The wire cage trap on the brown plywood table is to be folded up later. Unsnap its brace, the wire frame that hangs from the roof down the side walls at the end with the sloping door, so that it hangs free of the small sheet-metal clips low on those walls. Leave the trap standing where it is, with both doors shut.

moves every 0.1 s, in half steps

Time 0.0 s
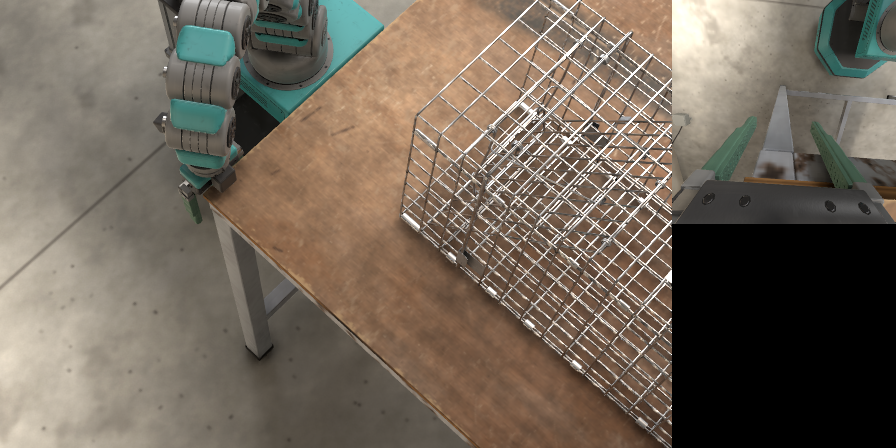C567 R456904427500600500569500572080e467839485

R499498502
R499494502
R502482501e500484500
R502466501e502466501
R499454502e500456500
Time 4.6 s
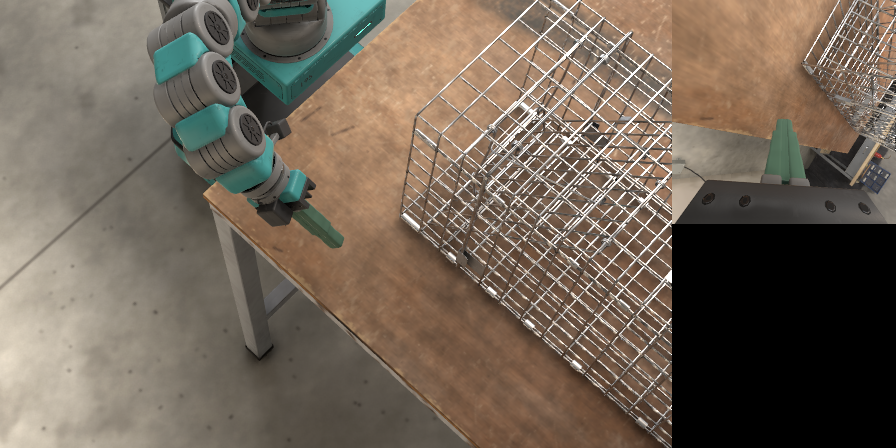C567 R504864393559577476575437482000e463824468

R533496497520516479500
R530494498520514479500
R532496499520514479500
R532498499523514478500
R530494500523514478500
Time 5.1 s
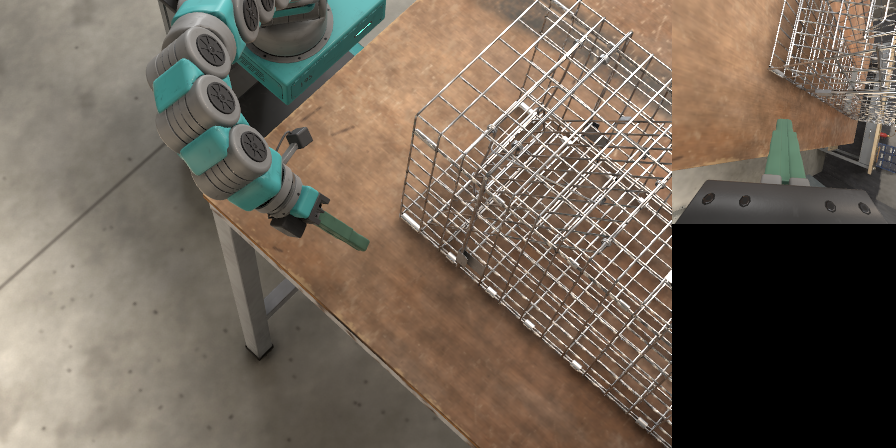C567 R513863391571568482557429459000e462829463

R526494498524514479500
R525492500524512479500
R525492500524512481500
R525488500524512481500e494512486
R523488499526512480500
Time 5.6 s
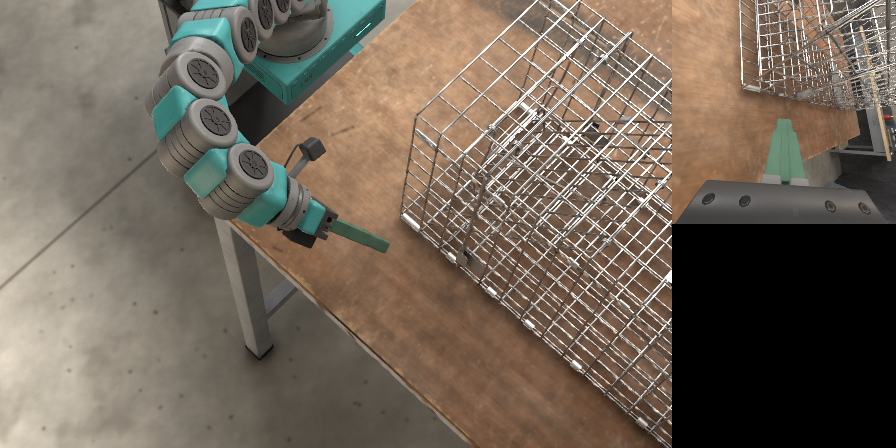C567 R520861391580559487540432438000e461834458

R521492499528512481500
R523492499528510481500
R521490499528510481500
R519490499528510481500
R519486499527508483500
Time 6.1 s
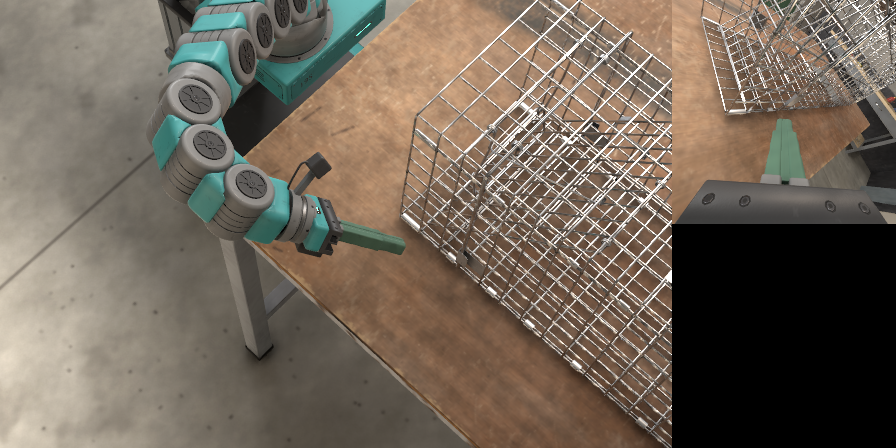C567 R526859390589545494520449417000e461840453

R517486498529508483500
R515488497530508482500
R514486498530508482500
R513488498532506483500
R511486497532506483500
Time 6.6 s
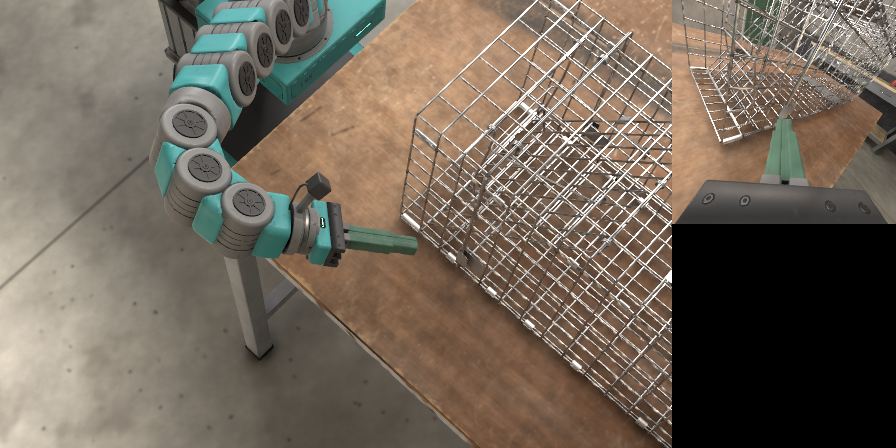C567 R530856388595532499508474404000e461846448

R509486496531506484500
R508482497531504484500
R506484497532504483500
R505488496525504486500
R501492498513502493500
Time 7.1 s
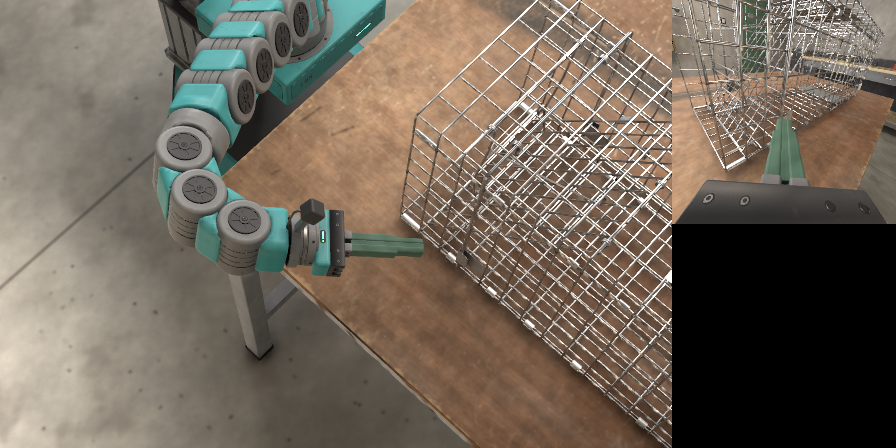C567 R532852387598518502502499400000e460851445

R499496502504500497500
hold
R501498503
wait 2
R500496504
R502496505
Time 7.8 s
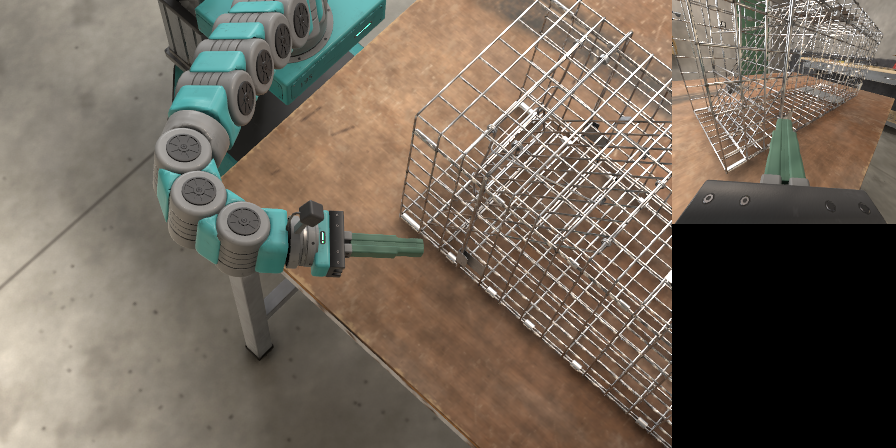C567 R532852387598518502502500400000e460851444

hold
hold
hold
R506496501499504497500
R512494502500510496500
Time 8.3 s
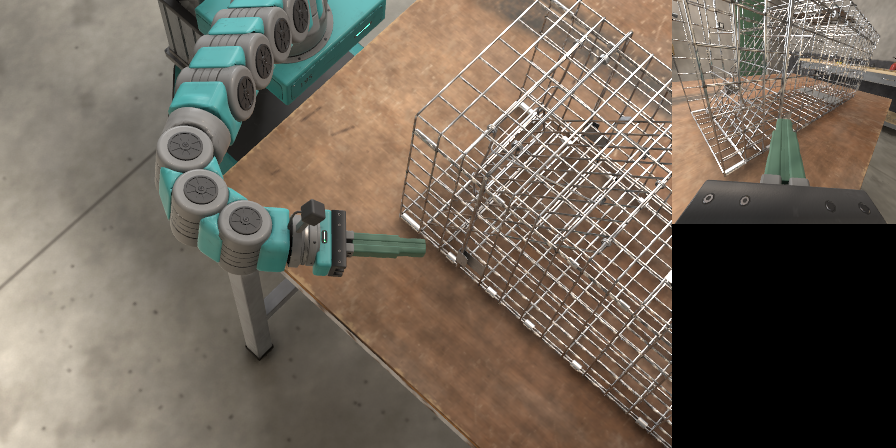C567 R533852386599516500500500400000e460850446

R517494507500510496500
R516494504498512495500
R517496502500512496500
R516494504500512496500
R516496504500510496500
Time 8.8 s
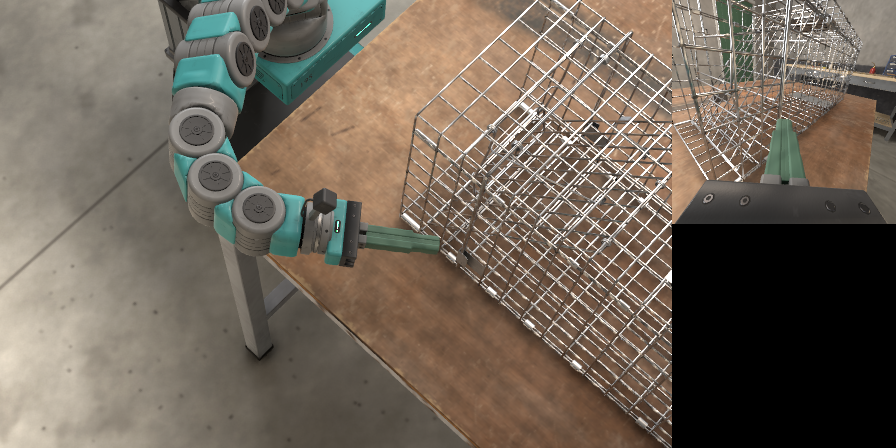C567 R538851387599511489489500401000e460844454

R514496503498510495500
R514494503498512495500
R512494502500512496500
R509498505
hold
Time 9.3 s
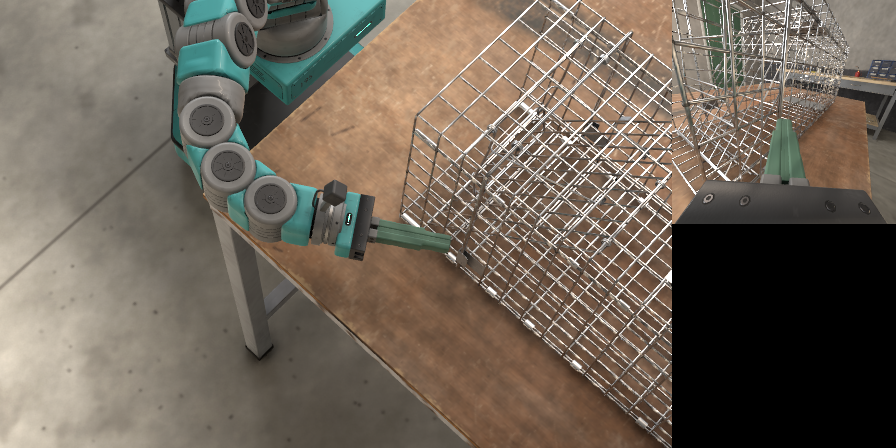C567 R541851387598507482482501402000e460842460

hold
hold
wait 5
R506496501
R513494500
R519494499
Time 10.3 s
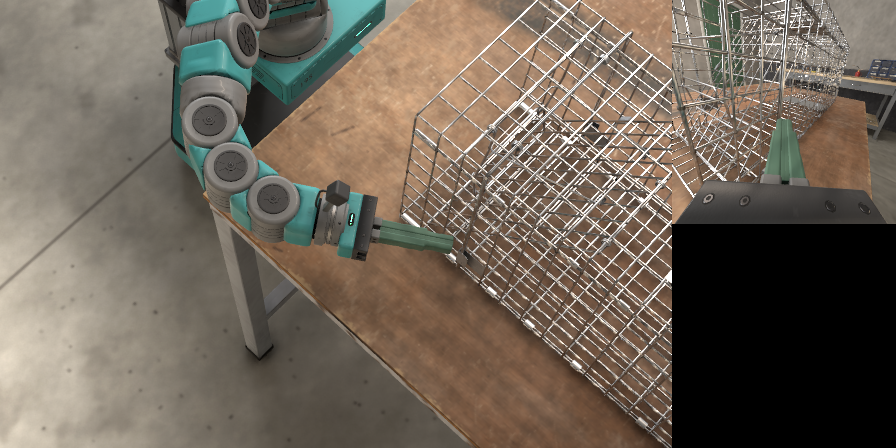C567 R542851387598507482482501402000e461842459

R518494500
R516496499
R514496498
R509498500
R506498501
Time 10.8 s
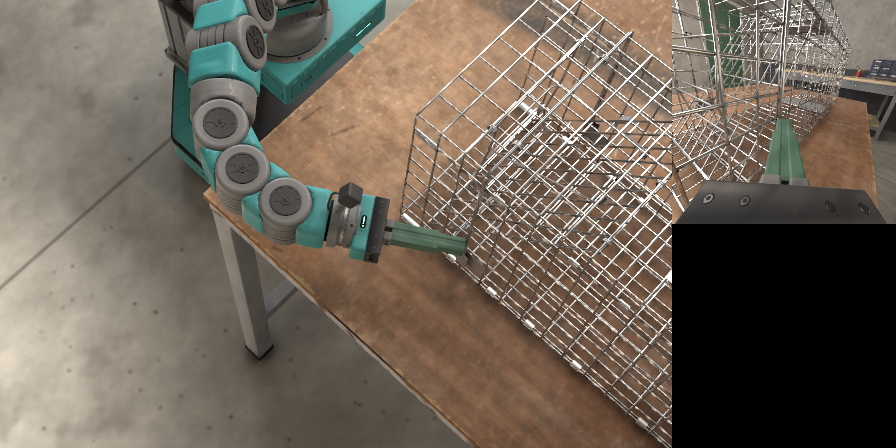C567 R546850386598507482482501402000e464842458

hold
hold
R506496501
R509496500
R512496499
R512496499
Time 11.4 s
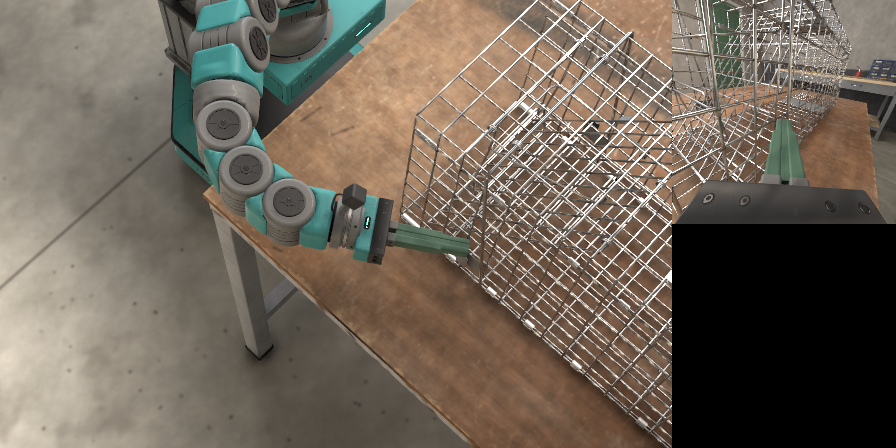C567 R548850385598507482482501402000e465842458

R507500499
R504500497
R505498496
R506498497
hold
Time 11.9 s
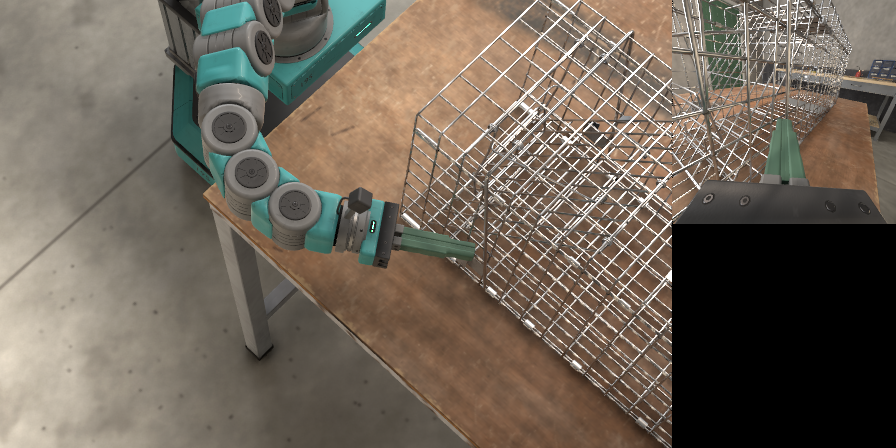C567 R549850384598507482482501402000e467842456

hold
hold
R494498499
R487498495
R480498492
R475498487
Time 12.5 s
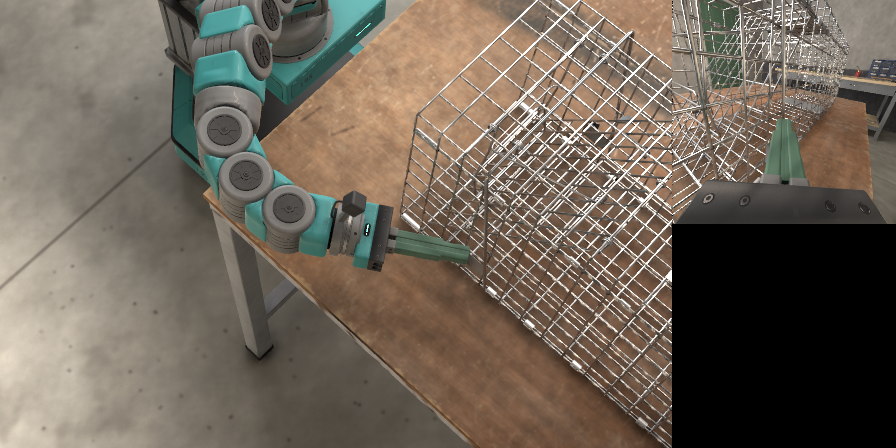C567 R547850383598507482482501402000e466843455

R467498481
R460496477
R455496474
R457498473
R473498482
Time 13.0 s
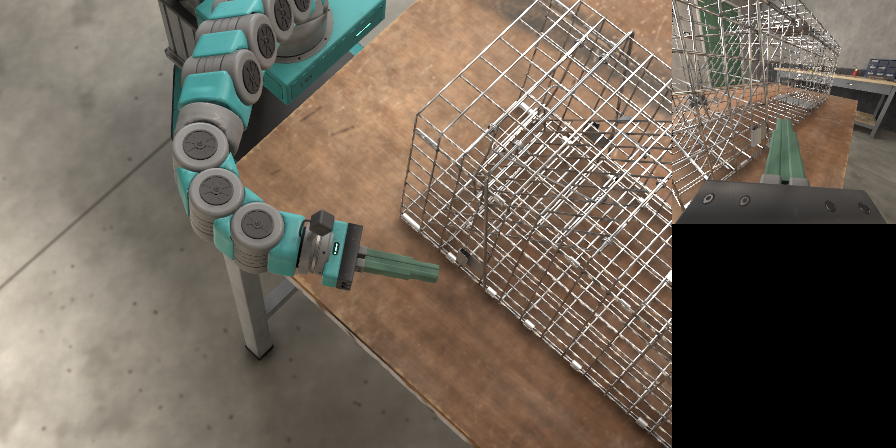C567 R535850375598508482482501402000e462849449

R492498498
hold
hold
R489494508499502502540
R478490511499502502540
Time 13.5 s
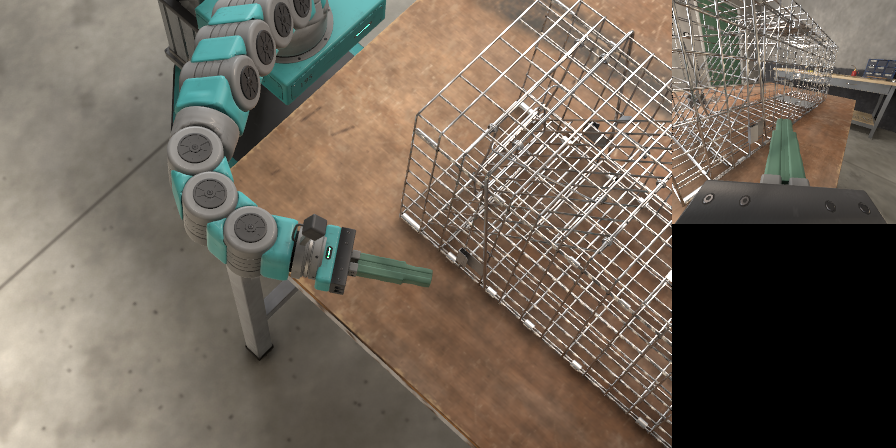C567 R534850375598508481481501402000e461849449

R475486514499502502540
R477488510500502500540
R477488510500502500540
R477490510501502503540
R478490511501502503540
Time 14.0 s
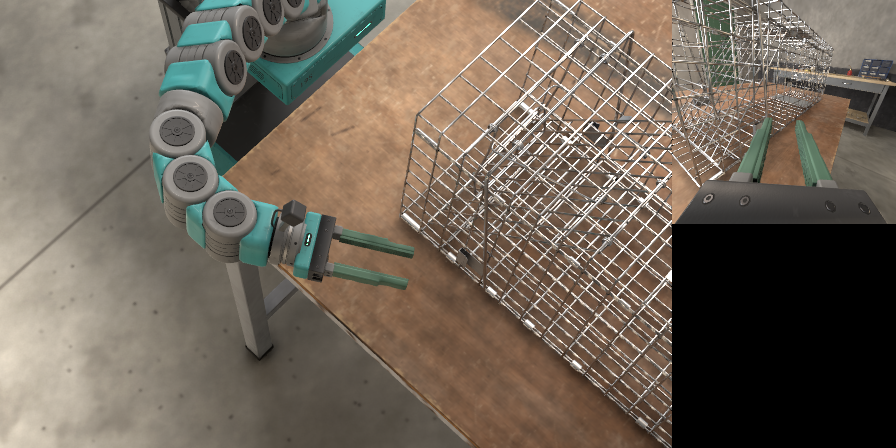C567 R527847378597509479479500402038e456846453

R477490510499502502540
R477490510499502502533
R477490510
R475488509501502503500
R476488508
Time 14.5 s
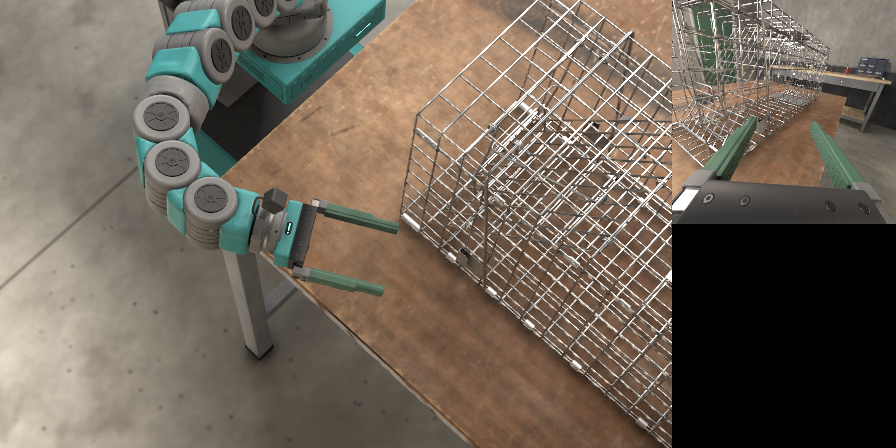C567 R520845380597511477477500403080e452844456

R485492508500502500500
hold
hold
hold
R501496503
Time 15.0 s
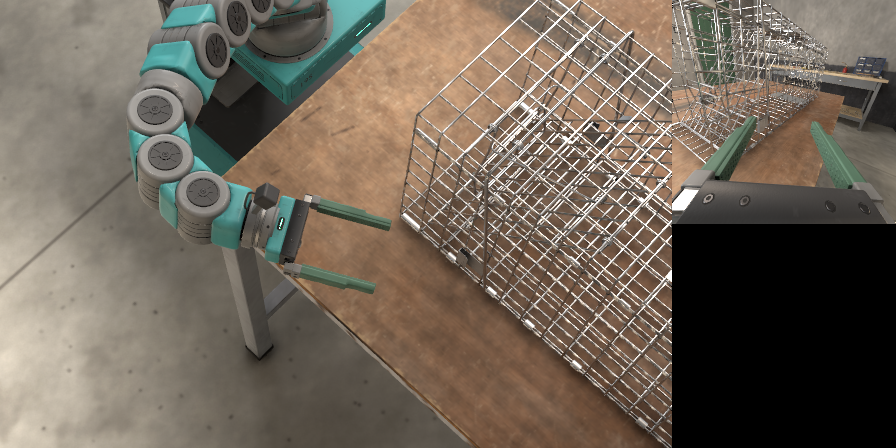C567 R518844380596511476476500403080e451843458

hold
hold
hold
hold
hold
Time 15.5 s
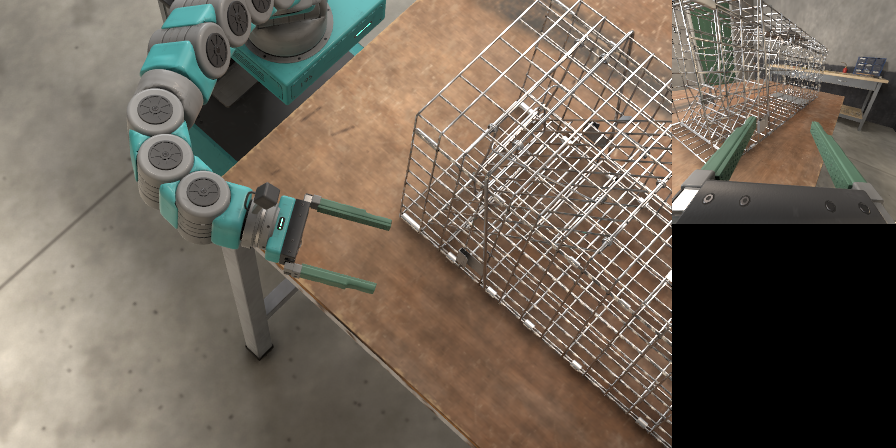C567 R518844380597511476476500403080e451843458

done
